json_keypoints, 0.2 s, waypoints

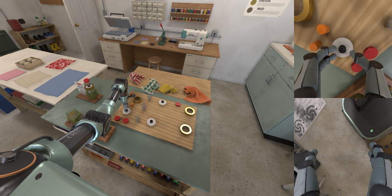R 51 -300 639, -18 -4 -98, 61 78 -14, 126, tips 0 -75 146, 12 74 147, -12 74 147. L 620 398 914, 0 0 -100, -84 -55 0, 32, tips 0 25 145, 12 -24 147, -12 -24 147. Base. Camera 129 31 1588, 67 26 -69, 37 -93 0
{"right": {"points": [72.9, -295.2, 757.3, 7.0, -357.4, 649.9, 96.0, -243.5, 628.7], "thumb": [0.0, -74.9, 145.6], "index": [11.5, 73.7, 146.7], "middle": [-11.5, 73.7, 146.7]}, "left": {"points": [620.3, 397.9, 1034.3, 598.4, 384.0, 914.2, 642.1, 412.5, 914.3], "thumb": [0.0, 25.2, 145.1], "index": [11.5, -24.2, 146.6], "middle": [-11.5, -23.9, 146.6]}, "base": [0.0, 0.0, 0.000]}

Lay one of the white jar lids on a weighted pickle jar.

{"right": {"points": [73.0, -295.4, 757.2, 7.1, -357.5, 649.8, 96.1, -243.6, 628.6], "index": [11.5, 73.6, 146.8], "middle": [-11.5, 73.6, 146.8]}, "left": {"points": [620.6, 397.9, 1018.0, 598.4, 383.9, 898.0, 642.4, 412.6, 898.0], "thumb": [0.0, 25.4, 145.0], "index": [11.5, -24.6, 146.5], "middle": [-11.5, -24.2, 146.5]}, "base": [-0.1, -0.2, 0.000]}
